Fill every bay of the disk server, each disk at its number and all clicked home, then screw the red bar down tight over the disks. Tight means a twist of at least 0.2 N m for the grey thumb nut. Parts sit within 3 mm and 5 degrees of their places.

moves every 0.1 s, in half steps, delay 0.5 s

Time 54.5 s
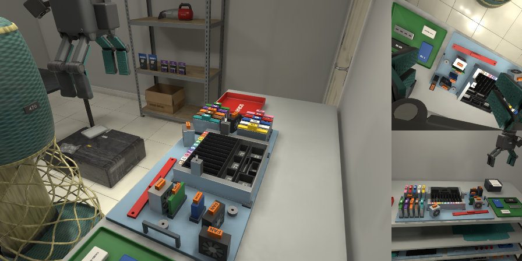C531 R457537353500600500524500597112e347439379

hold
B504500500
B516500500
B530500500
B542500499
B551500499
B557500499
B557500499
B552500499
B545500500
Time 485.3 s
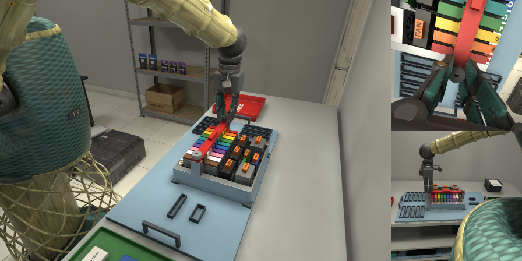C531 R524591426499600499412500548021e448484347

R500498500500522500500
R500498500500518500500
hold
hold
R500498500500502500515e488474534
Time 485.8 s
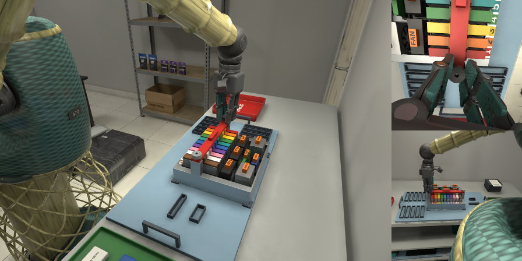C531 R524591426499600499423500564021e447481350

Re476450568
R499500502498500500500e473446581
Re473452583
Re477462574
R500500500
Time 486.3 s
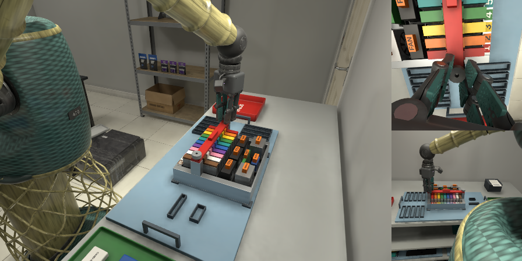C531 R524591426499600500430500572021e445477354

hold
hold
hold
hold
hold
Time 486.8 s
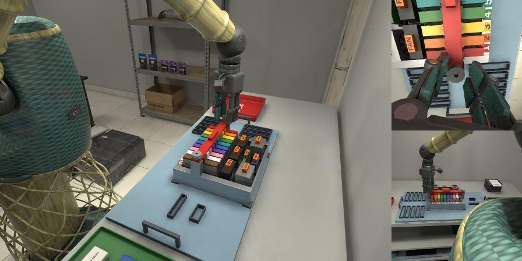C531 R524591426499600499430500572036e440468371

hold
hold
hold
R500498500500500500464
hold
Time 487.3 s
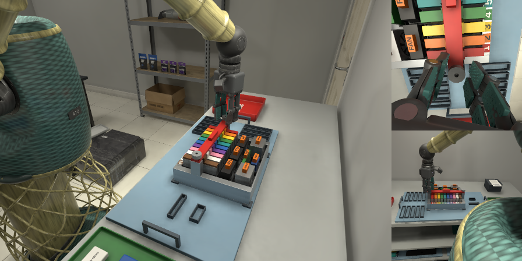C531 R524591426499600499430500572036e440467372

hold
hold
hold
hold
hold
hold
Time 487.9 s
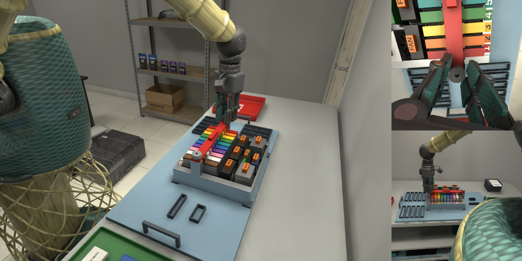C531 R524590426499600499430500572021e440467372

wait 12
R500500500500506500500
R500500500500518498500
R500500500500526498500
R500500502500530498500
R500500502500532498500
R500500502500530500500
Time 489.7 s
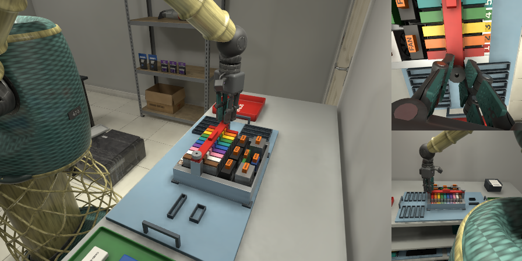C531 R524590426499600499431500572021e440467372

R500500500500530498500
R500500500500530498500
R500500500498530500500
R500500500498530500500
R499500502498530500500
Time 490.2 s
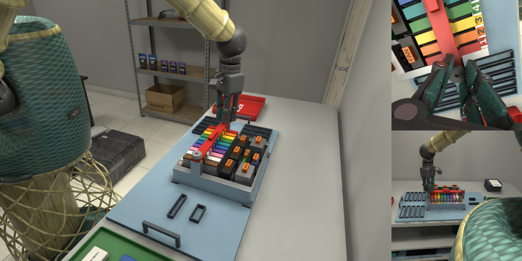C531 R524590426499600500452500588021e438465377

R498500500498530499500
R498500500498530499500
R500500502498530500500
R500500502498530500500
R500500502498524500500
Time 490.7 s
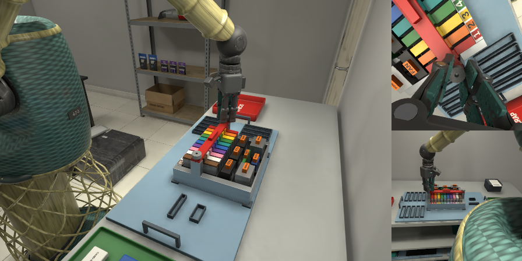C531 R524590426499600500479500598021e436463383

R500500502498512500500
hold
hold
R500500500500500500515
R500500500500500500512
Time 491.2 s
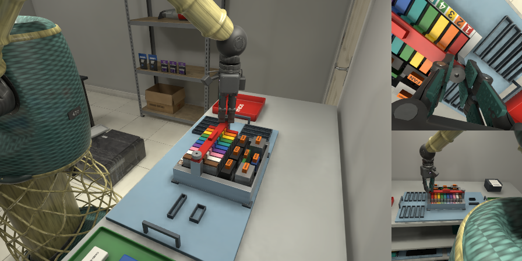C531 R524590426499600500507500600021e435462390

hold
hold
hold
hold
hold
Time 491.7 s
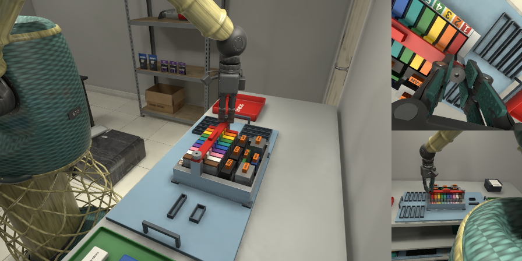C531 R524590426499600500511500599027e434461391

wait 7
R500500500500488500500
R500500500500464500500
R500500500500446500500
R500500500500440500500
R498500500500438502500
R499500502500440502500
R500500502502440500500
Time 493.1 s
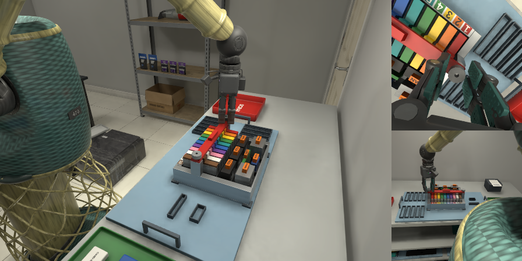C531 R524591426499600500507500600033e434461391

R500500500502440500500
R500500500500440502500
R500500500500440502500
R500500500500440500500
R498500500500440500500
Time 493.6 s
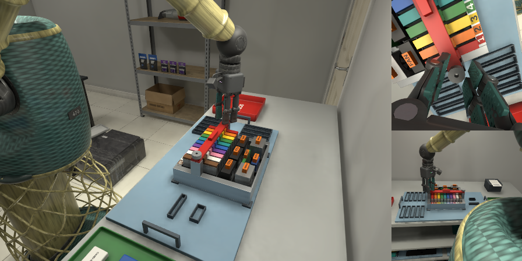C531 R524590426498600499453500588033e438464379

R498500500500440500500
R502500500502442500500
R500500500502440501500
R500500500500440502500
R500500500500440500500
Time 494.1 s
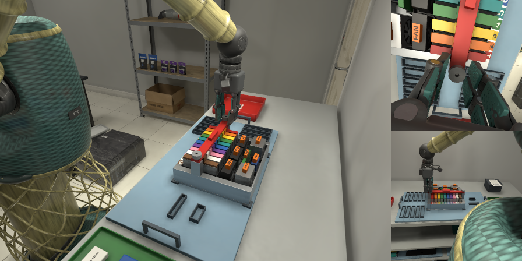C531 R524590426498600499412499548033e441469368

R500500502500440500500
R500500500500440500500
R498500500500440502500
R499500502500440502500
R500500500500440500500
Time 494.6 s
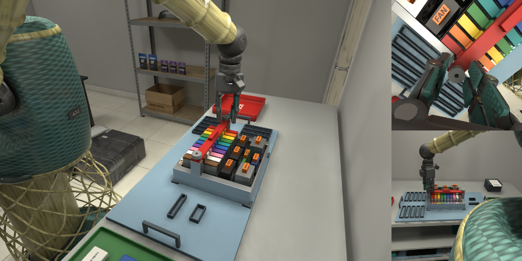C531 R524590425499600499400498492033e445475357

R500498500502440500500
R498500500502440500500
R500502500500440500500
R500500500500440502500
R500500502500440502500
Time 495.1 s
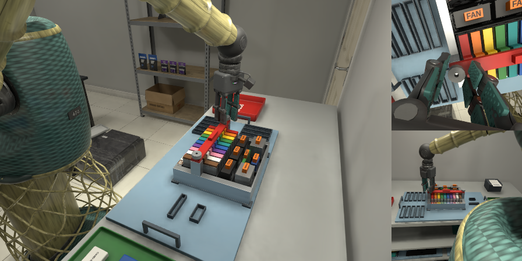C531 R524591426499600498421498438033e448482350

R500500500500452500500
R498500500500476500500
hold
hold
hold
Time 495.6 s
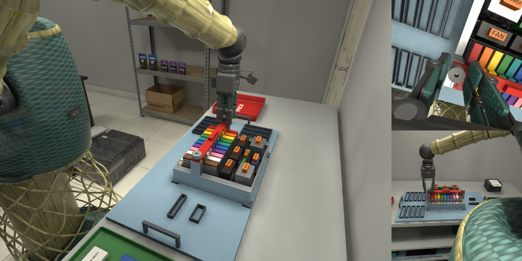C531 R524590425499600499468498405033e450488343

hold
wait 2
R500500502500500500467
hold
R500500500
hold
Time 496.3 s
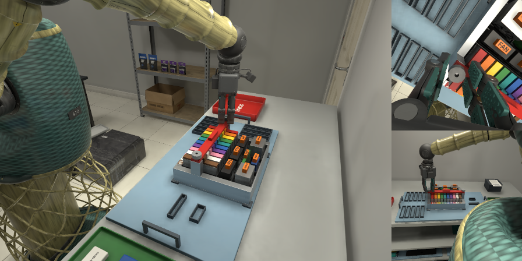C531 R524590425500600499490499401033e451491341

hold
hold
hold
hold
hold
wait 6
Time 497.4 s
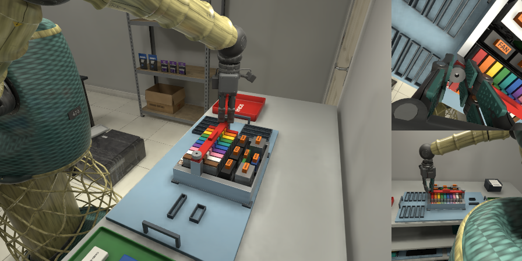C531 R524590426499600498490498401021e451491341

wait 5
R500500500500516500500
R500500500500546500500
R500500502500570498500
R500500502500576498500
R500500502498578499500
R500500500498580499500
R500500500498578499500
R500500500498578500500
R500500502498578500500
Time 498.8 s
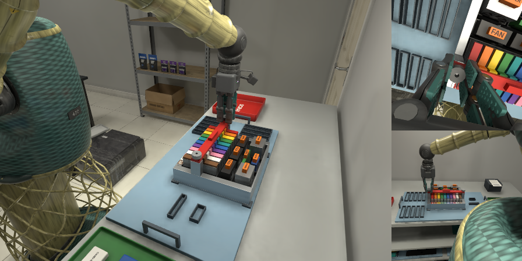C531 R524591426499600499453499411021e449487345

R500498502498578500500
R500498502498578500500
R500498502498578500500
R500498502496578501500
R500498500496578501500
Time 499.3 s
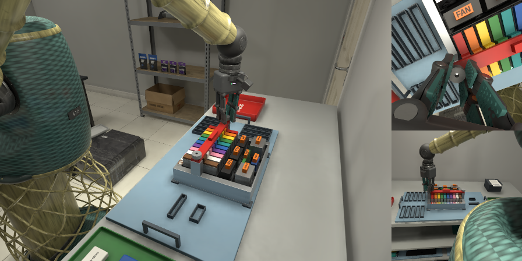C531 R524591426499600499406499467021e445477355

R498498500498580500500
R500498500498568500500
R498500500498548500500
R500500502498532500500
R500500500498526500500
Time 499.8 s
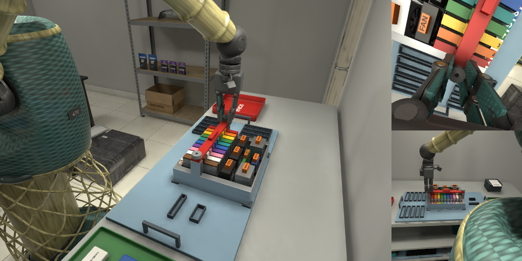C531 R524591426499600500408499540021e440468369

R500500500498526500500
R500500500498524500500
R500500500498524500500
R500500500498526500500
R498500500500526500500
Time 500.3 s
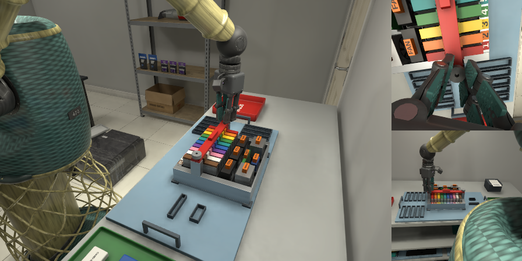C531 R524591426499600500439499579021e437464381

R498500500498536500500
R498500500498558500500
R500500500500500500500
hold
R500500500
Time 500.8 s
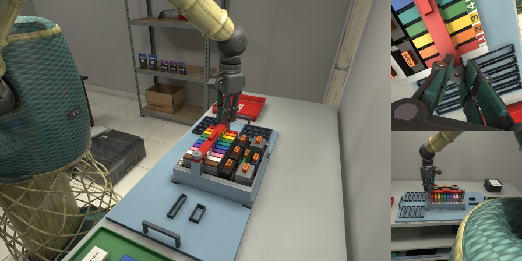C531 R524591426499600500460500591021e435462387

hold
hold
R500500500500500500515
R500500500500500500512
hold
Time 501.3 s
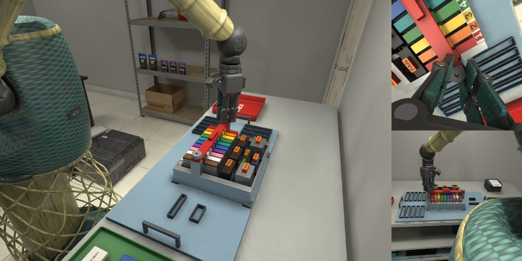C531 R524591426499600500470500595021e435462391

hold
hold
hold
hold
hold
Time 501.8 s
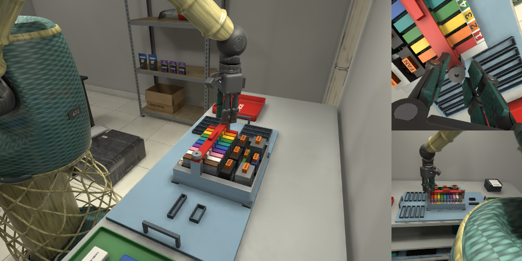C531 R524591426499600500470500595033e435462391

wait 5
R500498500
hold
hold
hold
Re504504483
Re513510453
Re518516432
Re521522427
Re522526424
Re523530426
Re523536428
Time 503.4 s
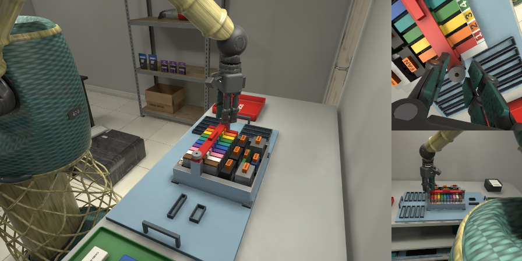C531 R524590426499600500470500595033e436462386

Re523542426
Re523544428
Re524550430
Re525554434
Re525558436
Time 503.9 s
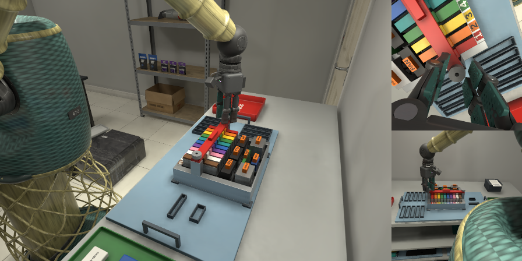C531 R524590426499600500470500595033e440468370

Re518540456
hold
hold
hold
hold
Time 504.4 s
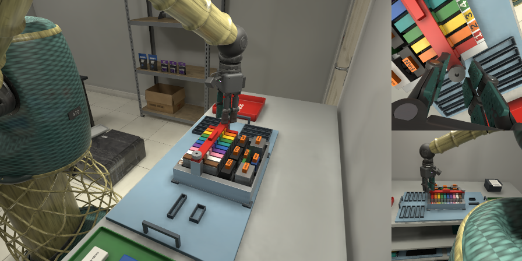C531 R524590425499600500470500595033e447481351

R500500500500498500500
R500500500500482500500
R498500500500460500500
R500500500500448500500
R500500500500446502500
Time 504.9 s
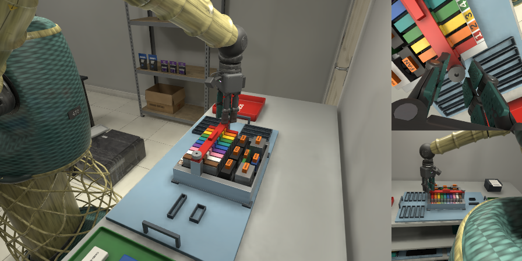C531 R524590426499600500470500595033e449486345

R500500502500446502500
R500500502500446500500
R498500500500446500500
R498498500500446500500
R498500500500444500500
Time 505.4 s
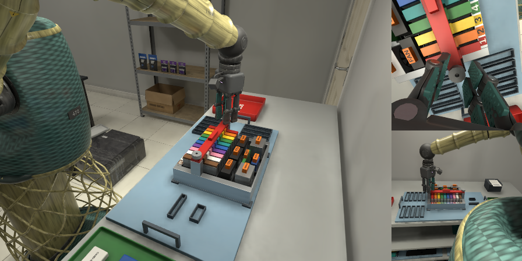C531 R524590425499600499446500584033e450488343

R500502500500446502500
R500500500500446502500
R500500500502446500500
R498500500502446500500
R500500500500446500500
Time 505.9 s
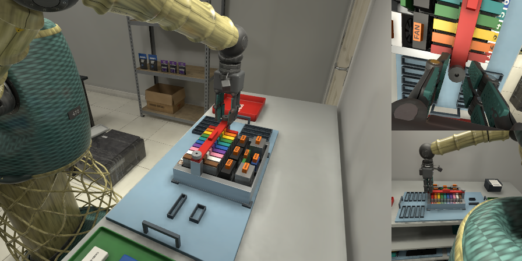C531 R524590425498600499411499546033e452493339

R500500502500446500500
R500500502500446500500
R500500500500446500500
R500500500500446502500
R500498500500446502500
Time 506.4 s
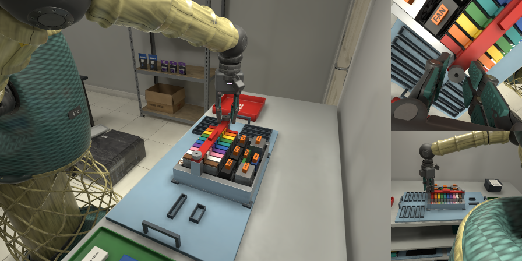C531 R524590425499600499400499495033e453498336

R500500500500446500500
R498500500500448500500
R498500500500446500500
R500500500500446500500
R500500502500446500500
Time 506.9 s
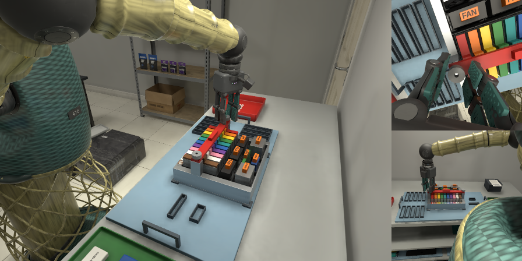C531 R524590425499600498416498445033e455502334

R500500502500446502500
R500500502500446502500
R500500500502446500500
R500500500502446500500
R498498500500446500500
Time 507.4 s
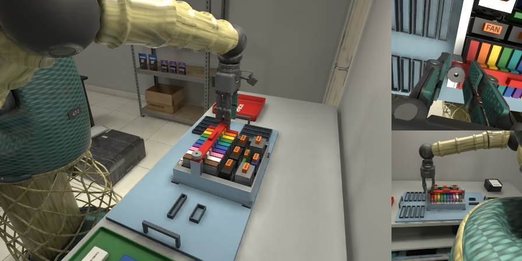C531 R524590425499600498454498411033e456506332

R499500502500448500500
R500500500500464500500
hold
R500500500
hold
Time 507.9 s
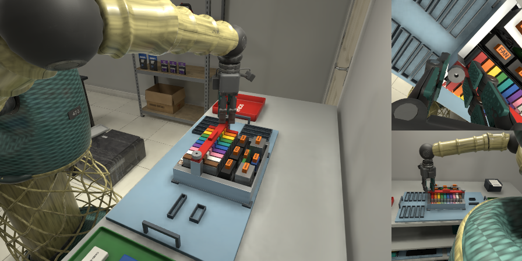C531 R524590425500600499505499400033e456509330

hold
hold
hold
R500498500500500500467
hold
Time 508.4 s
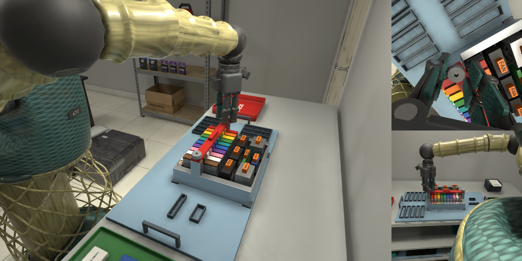C531 R524590425500600499531499405033e457511329

hold
hold
hold
hold
hold
hold
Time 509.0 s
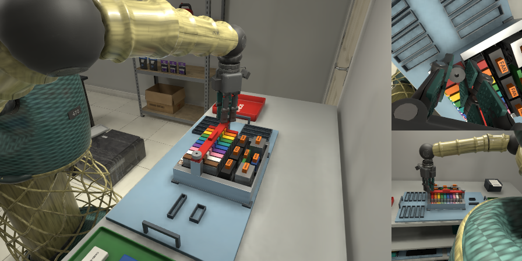C531 R524590426500600499531499405021e457511329

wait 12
R500500500500512500500
R500500500498542500500
R500500500498568500500
R500500502498578500500
R499500502498576500500
R499500502498578499500
R499500502498578499500
R498500500498576499500
